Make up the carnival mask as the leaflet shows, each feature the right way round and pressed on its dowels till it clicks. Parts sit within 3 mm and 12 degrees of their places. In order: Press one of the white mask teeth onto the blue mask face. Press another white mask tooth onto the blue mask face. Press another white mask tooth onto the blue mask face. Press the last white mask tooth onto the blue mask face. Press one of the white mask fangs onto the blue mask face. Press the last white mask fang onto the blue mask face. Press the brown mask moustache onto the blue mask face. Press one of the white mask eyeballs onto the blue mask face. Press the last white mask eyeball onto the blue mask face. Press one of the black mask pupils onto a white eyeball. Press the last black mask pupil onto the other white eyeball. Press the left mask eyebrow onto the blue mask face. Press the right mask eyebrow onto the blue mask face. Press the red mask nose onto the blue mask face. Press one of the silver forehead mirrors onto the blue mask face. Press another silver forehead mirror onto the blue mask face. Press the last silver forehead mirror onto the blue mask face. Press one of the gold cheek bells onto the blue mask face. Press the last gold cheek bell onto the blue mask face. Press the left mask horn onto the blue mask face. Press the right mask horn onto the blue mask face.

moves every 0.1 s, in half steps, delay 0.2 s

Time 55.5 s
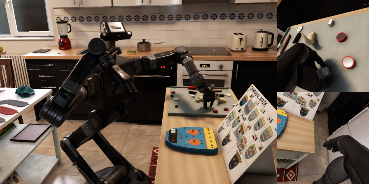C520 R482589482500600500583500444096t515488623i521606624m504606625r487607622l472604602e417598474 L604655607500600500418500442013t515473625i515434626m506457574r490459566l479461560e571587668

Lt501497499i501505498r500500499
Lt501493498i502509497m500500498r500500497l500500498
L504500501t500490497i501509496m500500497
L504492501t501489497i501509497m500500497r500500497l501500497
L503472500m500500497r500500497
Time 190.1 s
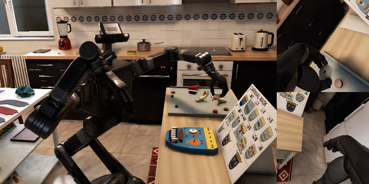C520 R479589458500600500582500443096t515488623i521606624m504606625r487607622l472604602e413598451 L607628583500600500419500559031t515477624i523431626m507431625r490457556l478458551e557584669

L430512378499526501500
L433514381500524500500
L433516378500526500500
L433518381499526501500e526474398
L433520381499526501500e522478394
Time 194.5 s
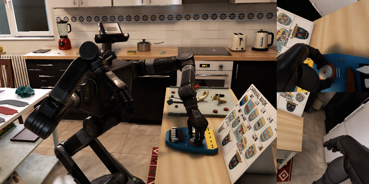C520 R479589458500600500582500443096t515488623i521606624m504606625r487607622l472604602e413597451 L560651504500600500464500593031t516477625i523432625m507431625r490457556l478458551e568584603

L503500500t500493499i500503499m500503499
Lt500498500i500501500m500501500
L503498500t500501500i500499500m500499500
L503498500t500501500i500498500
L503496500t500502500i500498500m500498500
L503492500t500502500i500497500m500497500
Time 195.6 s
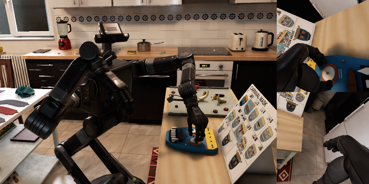C520 R479589458500600500582500443096t515488623i521606624m504606625r487607622l472604602e413597451 L560644505500600500465500594043t515483625i524424625m507424625r490459560l478459554e568580605

L502482630500522500500l501501503e507486627
L502486641501526501500r500499503e500498637
L499488644501526501500r500500502l500500502e486504643
L499492644501526501500e475512643
L500494643501526501500r500500501l500500501e463518643
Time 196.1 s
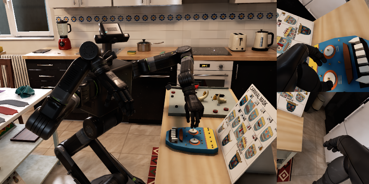C520 R479589458500600500582500443096t515488623i521606624m504606625r487607622l472604602e413598451 L559640535501600500482500598044t515483625i524424625m507424625r490460565l479461559e569579637

L502498641501526501500
L502498644501526501500
L502500644501526501500
L500500643501526501500
L502502644501526501500
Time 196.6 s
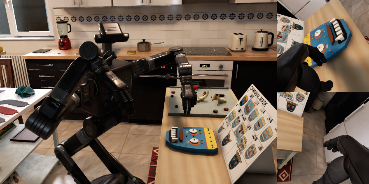C520 R479589458500600500582500443096t515488623i521606624m504606625r487607622l472604602e413598451 L559638565501600499500501600044t515483625i524424625m507424625r490460566l479461559e557588671

L500504646503526503500
L502506644503526503500
L502506644501526501500e395558567
L503508643501526501500e399556557
L502510644501526501500e402558543
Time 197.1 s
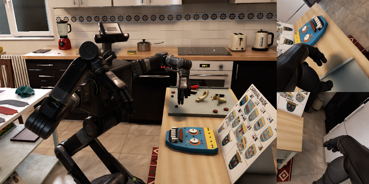C520 R479589458500600500582500443096t515488623i521606624m504606625r487607622l472604602e413598451 L558639599500600499520501598044t515483625i524424625m507424625r490460566l479461559e533601694

L502514644504526501500
L502514639503524500500
L502520633503524503500
L503520620501522501500
L503522606501520501500
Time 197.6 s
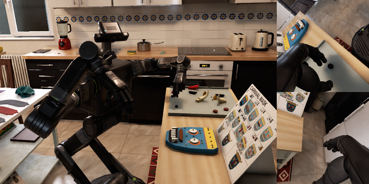C520 R479589458500600500582500443096t515488623i521606624m504606625r487607622l472604602e413598451 L557641633501600499540500592044t515483625i524424625m507424625r490460566l479461559e514611701

L503522595503516500500e455502511
L502522576503512503500e462482512
L502520559503510503500e469476511
L504516541501508501500e474480508
L504514527e479488504
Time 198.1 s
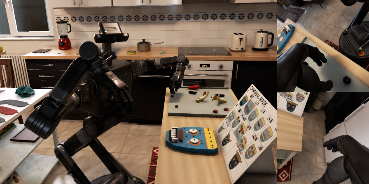C520 R479589458500600500582500443096t515488623i521606624m504606625r487607622l472604602e414598451 L557646656500600499552501585044t515483625i524424625m507424625r490460566l479461559e506610703

L504510516e482490504
hold
L504502501
hold
hold
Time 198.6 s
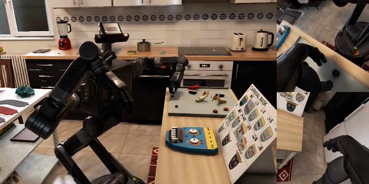C520 R479589458500600500582500443096t515488623i521606624m504606625r487607622l472604602e413598451 L557647660500600500554500584044t515483625i524424625m507424625r490460566l479461559e506607704

L497516506t500494500i500505500m500505500
L491530508
L490540510501502499500t500493500i500505500m500505500
L494536508t500494500i500505500m500505500
L497530506t500497499i500502500m500502500
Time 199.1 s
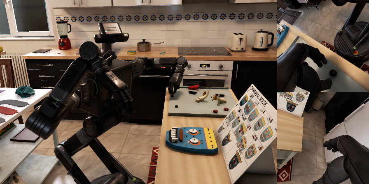C520 R479589458500600500582500443096t515488623i521606624m504606625r487607622l472604602e413598451 L555651661500600500554500584033t515477625i524429626m507429625r490460566l479461559e503607704

L500522503t500493498i500504499m500504499r500500498l500500499
Lt500498500i500501500m500501500r499500500l501500500
L503506500t500495499i500503499m500503499r500500499l500500499
Lt500493499i500503500m500503499r500500497l501500497
Lt500502500i500501500m500501500r500500501l500500501
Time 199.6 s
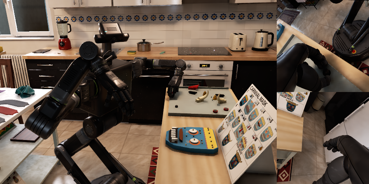C520 R479589458500600500582500443096t515488623i521606624m504606625r487607622l472604602e413598451 L554655661501600501555499584022t515471624i524433625m507433625r490460565l479461559e502608704

Lm500499501
Lr500500502l500500502
L503504500499498501500t500497500i500504500m500504500
L500504497t500496500m500505500
L500504497t500496500i500504500m500505500
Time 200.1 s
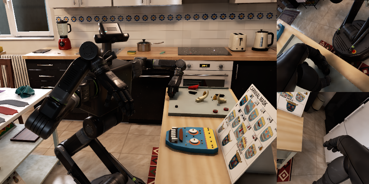C520 R479589458500600500582500443096t515488623i521606624m504606625r487607622l472604602e413598451 L554656661500600500555499584021t515471624i524435625m507435625r490460566l479461560e502608704

L500504497499500501500t500497500i500504500m500505500
Lt500497500i500504500m500505500
Lt500501500i500504500m500501500
L504500501t500499500i500501500m500501500
L504496501t500494498i499501499m499503498r500499499l500500499
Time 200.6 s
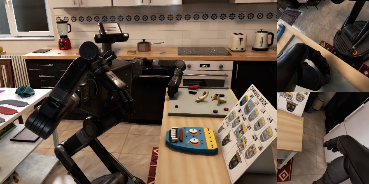C520 R479589458500600500582500443096t515488623i521606624m504606625r487607622l472604602e413598451 L554656660500600499554501584013t515468624i524441626m507441626r490460566l479461560e502608704

L504482501t501491498i499502499m499504498r500500497l501500497
L503464500t500493498e484504501
L503460500m500503499r500500497l501500497e484506501
Lr500500497l500500498
Ll500499498
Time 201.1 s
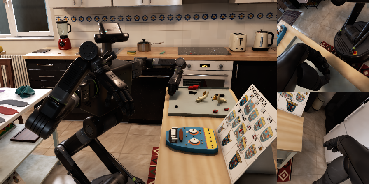C520 R479589458500600500582500443096t515488623i521606624m504606625r487607622l472604602e413598451 L554650661500600499554501584011t515467624i523440625m506441625r490460563l479461557e502608704

L504502501
Lt500495499r500499498l500499499
L503500497
L503496480
L506488458r499499499l500499499
L511482428500502500500
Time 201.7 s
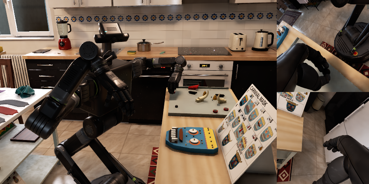C520 R479589458500600500582500443096t515488623i521606624m504606625r487607622l472604602e413598451 L554649660500600500554501584012t515467624i523441625m506441625r490459559l479460554e502608704

L512480404
L512480381500504500500
L514482369t500493498i500503499e572488482
L514484363499504501500i500504499m500504499r500499499l500500499e582486472
L514488363t500492498r500499498
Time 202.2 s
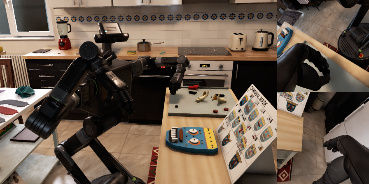C520 R479589458500600500582500443096t515488623i521606624m504606625r487607622l472604602e413598451 L555644639500600500556500583012t515467624i523441625m506441625r490459559l478459553e516604701

L514490363497502500500i499504499m500505498l500500498
L513492362499502499500r500499498
L514492360499504499500
L514496360
L515496359497502500500e597466405
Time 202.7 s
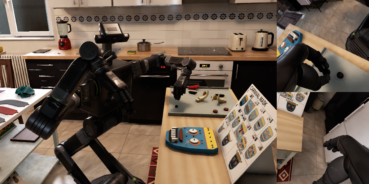C520 R479589458500600500582500443096t515488623i521606624m504606625r487607622l472604602e414598451 L558641607500600501558500582011t515467624i524441625m506441626r490457556l478459551e541598688

L514500360497502500500e587464398
L515500359
L515502362499502499500
L517504363499502499500
L517508366499504499500e551478372
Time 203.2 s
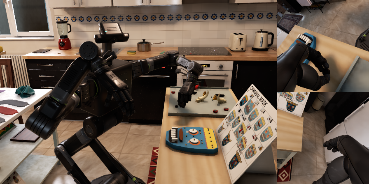C520 R479589458500600500582500443096t515488623i521606624m504606625r487607622l472604602e413598451 L560640570499600500560500580011t515467624i524441625m506441626r490457556l478459551e562591662

L517510371
L515512381497502500500
L512514395
L512516410499502499500
L511516428
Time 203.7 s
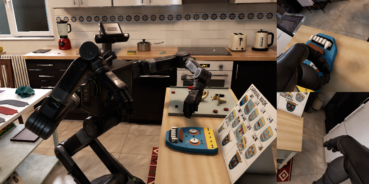C520 R479589458500600500582500443096t515488623i521606624m504606625r487607622l472604602e413598451 L562642543499600500561501579011t515467624i524441625m506441626r490457556l478459551e571590634

L509516444e502496439
L507514462e500496458
L507512476e499494470
L506506489e499494484
Le499492490
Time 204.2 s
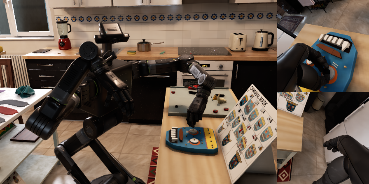C520 R479589458500600500582500443096t515488623i521606624m504606625r487607622l472604602e414598451 L563645528500600500562500578011t515467624i524441625m506441626r490457556l478459551e572591621

hold
hold
L504508499
L504512499
L504514499
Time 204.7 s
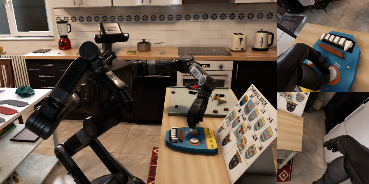C520 R479589458500600500582500443096t515488623i521606624m504606625r487607622l472604602e414598451 L563645527500600500562500578011t515467624i524441625m506441626r490457556l478459551e572591621

L504512499
L504512499
L503510500
L503508500
hold
